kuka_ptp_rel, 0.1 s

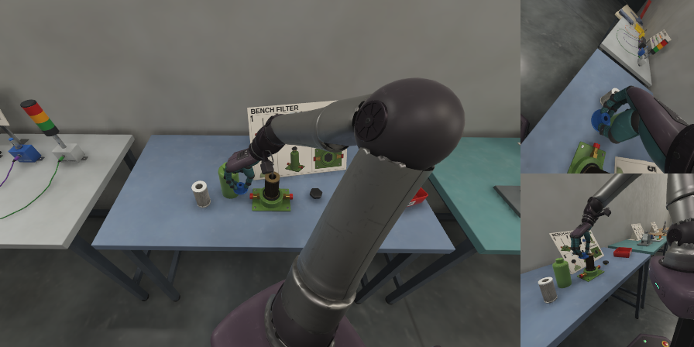R joints 63 22 47 111 27 48 -94, 454 -47 190, 0 0 -100, 53 85 0, 18, tips 15 30 124, 24 63 125, 6 63 125, -10 42 59, -22 41 53. Torso joints 717. Base. Camera 12 116 742, 60 -32 -73, -47 -88 0

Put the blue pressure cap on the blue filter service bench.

PTP_REL {A1 -1.60, A2 3.27, A3 -0.51, A4 1.03, A5 -1.06, A6 -3.18, A7 -1.48}
GRIP(2.7)
